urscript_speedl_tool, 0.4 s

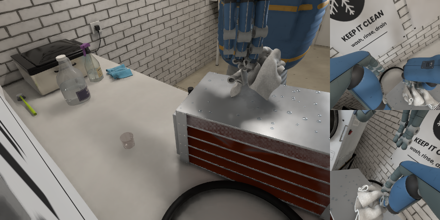R 190 233 524, -1 96 -28, -6 -28 -96, 0, tips 32 67 195, 38 98 202, 7 78 197, -22 81 194. L 293 48 480, 0 100 0, 70 0 71, 154, tips 26 17 196, 37 -167 198, 7 -168 200, -22 -169 194. Camera 595, -7 61 79, 99 11 0

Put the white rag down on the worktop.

speedl(in_tool([-0.184, -0.146, -0.036, 0.15, -0.03, 0.15]), a=5) # right
rq_move(255) # right
set_thumb([0.000, 0.000, 0.000]) # right
set_index([0.000, 0.000, 0.000]) # right
set_middle([0.000, 0.000, 0.000]) # right
set_ring([0.000, 0.000, 0.000]) # right
speedl(in_tool([0.000, -0.004, 0.001, 0.00, 0.00, 0.00]), a=5) # left
rq_move(0) # left
set_thumb([0.000, 0.000, 0.000]) # left
set_index([0.000, 0.000, 0.000]) # left
set_middle([0.000, 0.000, 0.000]) # left
set_ring([0.000, 0.000, 0.000]) # left
